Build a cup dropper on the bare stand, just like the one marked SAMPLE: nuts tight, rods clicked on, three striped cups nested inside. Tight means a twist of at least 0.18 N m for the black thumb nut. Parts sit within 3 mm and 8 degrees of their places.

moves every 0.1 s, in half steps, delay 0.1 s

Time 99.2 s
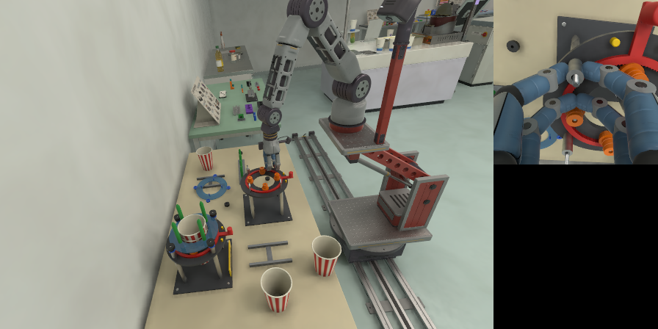C534 R513664478500600500518500402010t518487646i518513646m482506643r482495643e551516499

hold
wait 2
Rt500507497i500490496m500494497r500506497
R500498500t500499500i500499500m500499500r500501500
Ri500501500m500501500r500499500
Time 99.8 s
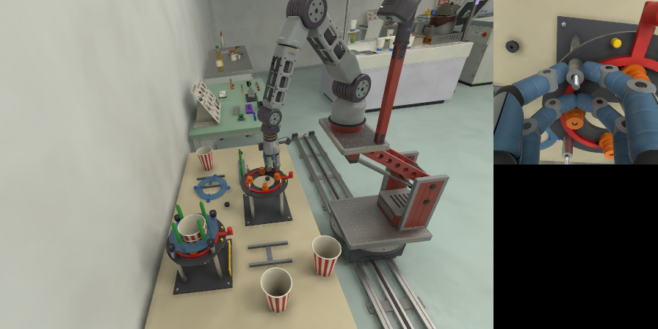C534 R513664478500600500518500402011t518487646i518513646m482506643r482494643e550517499

hold
Rt500500499i500501500m500501500r500499500
Rt500499500r500499500
Rt500496500i500504500m500504500r500496500
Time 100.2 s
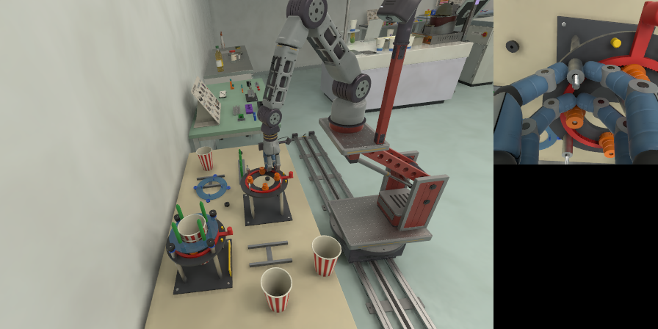C534 R513664478500600500518500402014t518485646i518515646m482508643r482493643e550517499

hold
Ri500503500m500506501r500494501
Rm500507502r500493502
R500496500t500498500i500502500m500508502r500492502
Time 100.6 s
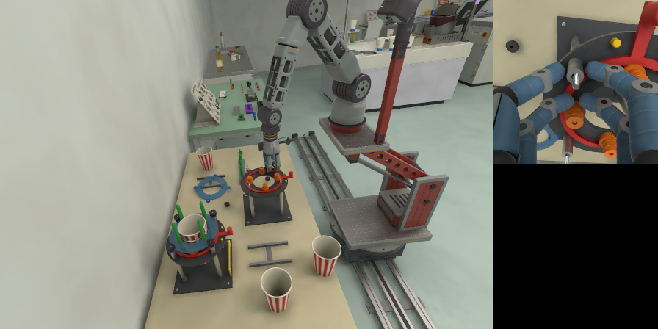C534 R513664478500600500518500402021t518481646i518519646m482512644r482488644e550517499

R500476500t500494501i500505500m500510502r500490502
R500452504t500493501i500507501m500509502r500490502
R499432527m500507501r500493501
R497430555i500503500
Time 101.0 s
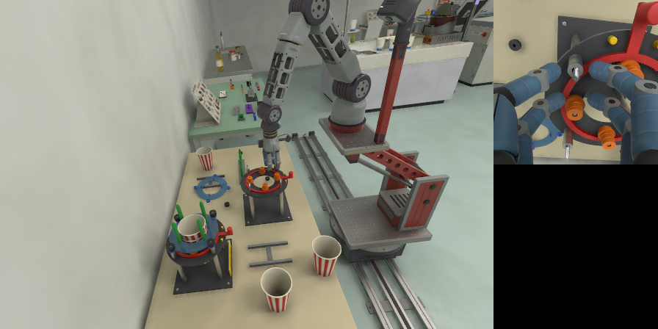C534 R513657479499600500519500402033t518476647i518524647m482523646r482477646e556511504

R495474584
R492532601r500499500
R492572605
R495582600
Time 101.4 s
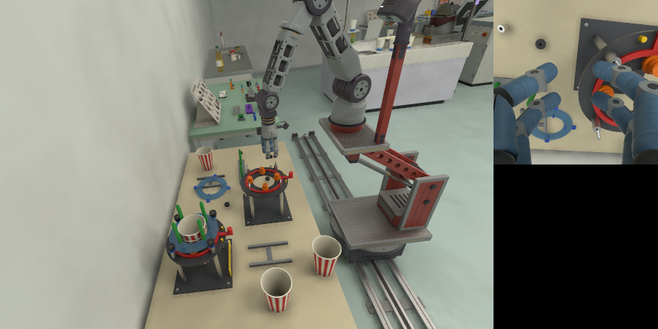C534 R512656497500600499518499402036t518474647i518526646m482526646r482474647e553511513

R494588597503500499500
R494588597
R494588597
R494586593
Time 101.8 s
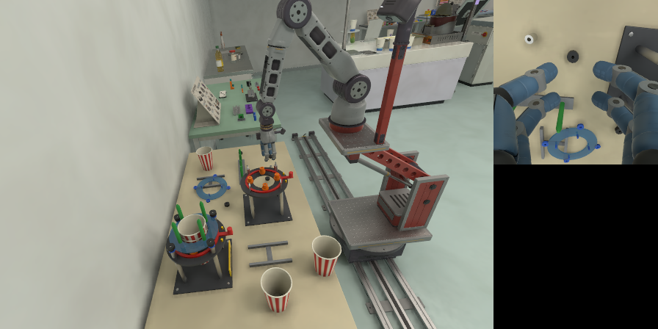C534 R511674517501600500518500402036t518474647i518526646m482526646r482474647e536522523

R495576579
R497562560
R498546536
R498534515
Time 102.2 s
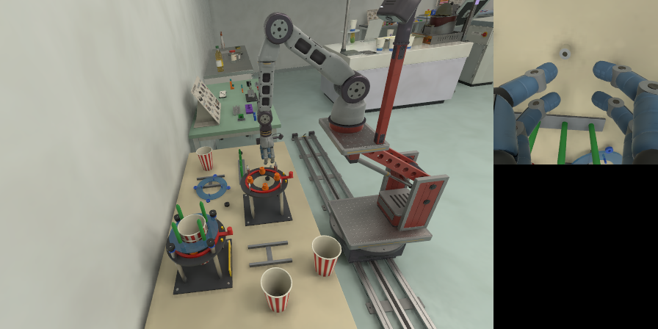C534 R510689532501600500518500402036t518474647i518526646m482526646r482474647e526533532

R498518503
hold
hold
R501526503t500502500i500499500m500499500r500502500
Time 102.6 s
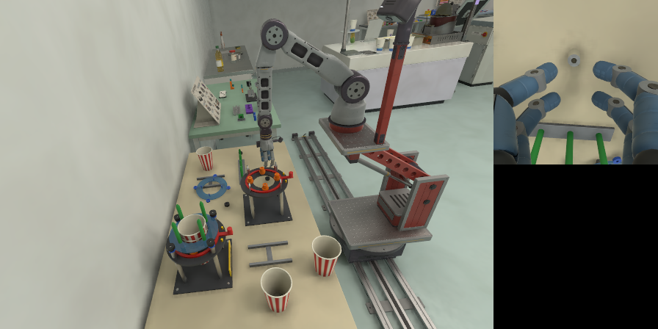C534 R510692533500600500518500402036t518474647i518526646m482526646r482474647e524535533

R500552504t500506500i500495500m500495500r500505500
R501560503t500509500i500492500m500492500r500509500
R500544500t500510500i500489500m500489500r500511500
R500526500t500506500i500489500m500489500r500511500
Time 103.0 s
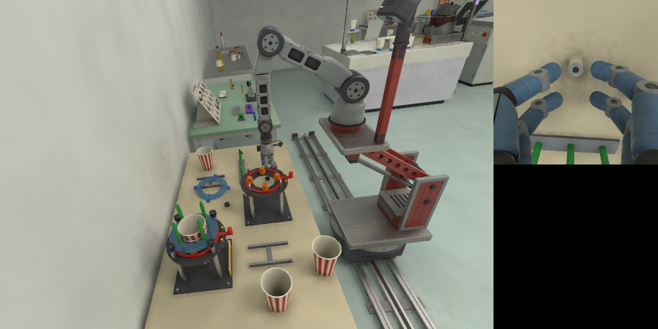C534 R510701534500600500518500402023t518481647i518520647m482520647r482480647e518545533

Rt500506500i500495500m500495500r500505500
Rm500495500r500504500
Rt500506497i500493497m500494497r500507497
Rt500510495i500484493m500486494r500514494
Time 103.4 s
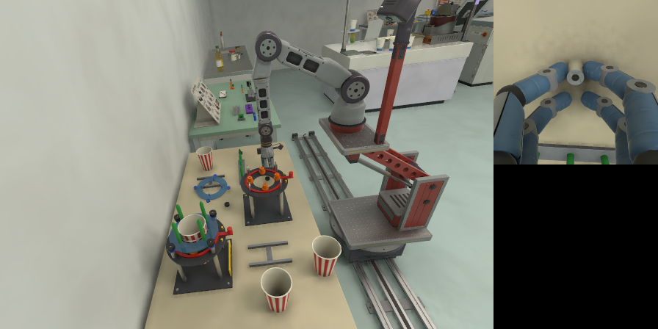C534 R510703534500600500518500402012t518487647i518515647m482512647r482488647e517546533

Rt500512494i500480491m500485492r500516492
hold
Rt500512494i500480491m500488494r500512494
Rt500513494
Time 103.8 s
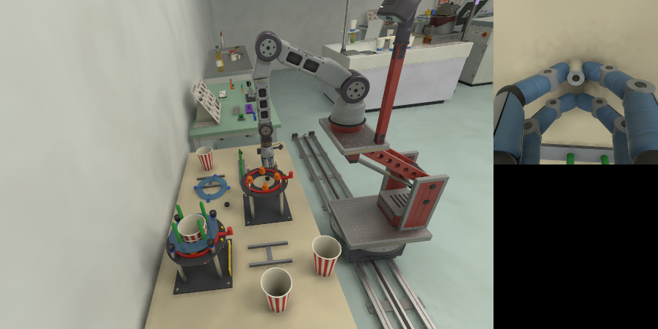C534 R510703534500600500518500402010t518488646i518513646m482506643r482495644e517546533

Rr500512494
R500496500
R500476496
R501452487
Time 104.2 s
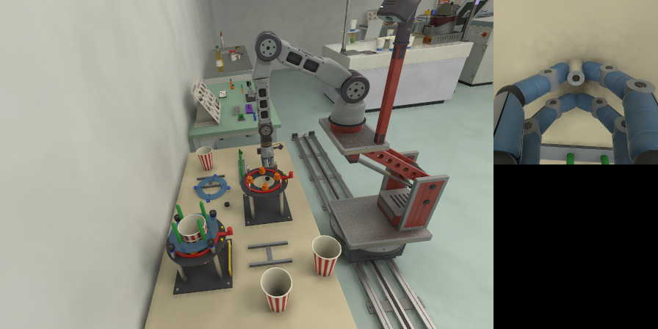C534 R510703533500600500518500402010t518488646i518513646m482506643r482495644e518544533

R504424459500502500500
R506408432500504500500
R507400413500504500500
R507402410500504500500
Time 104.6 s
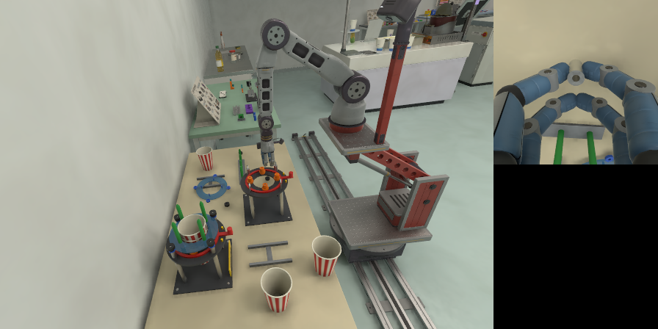C534 R511686524500600500517500401010t518488646i518513646m482506643r482495644e530528523

R508402408
R508404408498504499500
R508404408498504499500
R507404405498504499500
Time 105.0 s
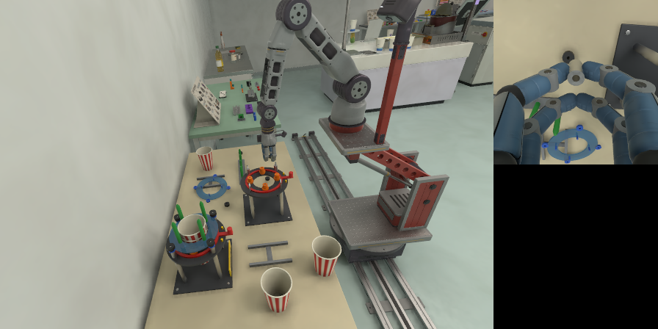C534 R512666505500600500514500401010t518488646i518513646m482506643r482495644e548514513

R507414401498504499500
R508428395498504499500
R509454384498506499500
R509476372500506500500
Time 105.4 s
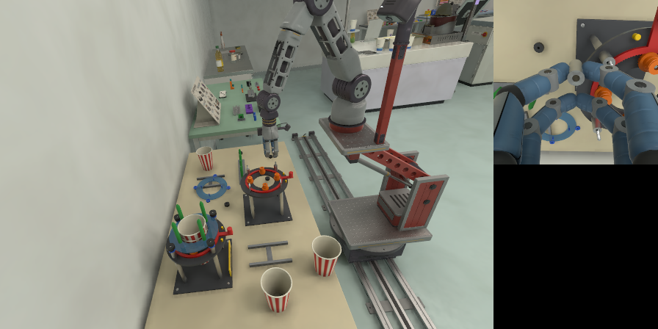C534 R513649484499600500511500401010t518488646i518513646m482506643r482495644e561508506

R510492366500506500500
R510494371498504499500
R509498388498504499500
R505502413498504499500
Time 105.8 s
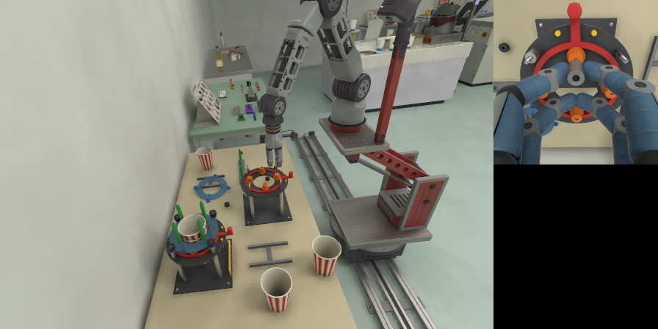C534 R515647457500600501507501400010t518488646i518513646m482506643r482495644e562512493

R504512447
R502522476
R499516493
Ri500479490m500488494r500512493
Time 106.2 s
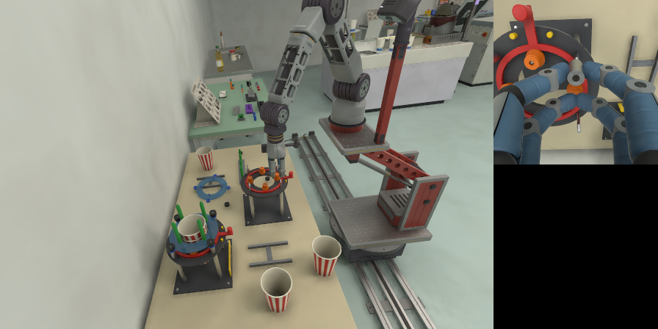C534 R515650447500600500506500400010t518488646i518513646m482506643r482495644e561515488

R500500500
hold
hold
R499506502
